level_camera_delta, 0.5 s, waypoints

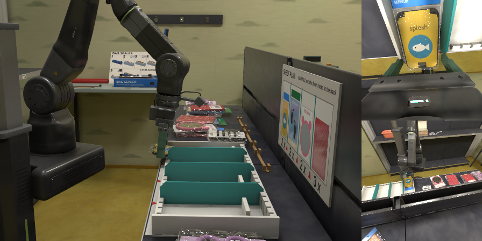R -50 312 1060, -12 99 0, -2 0 -100, 102. Base. Camera 342, 0 22 98, 100 0 0

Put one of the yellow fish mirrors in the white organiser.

R468500500500501492500 B500500500
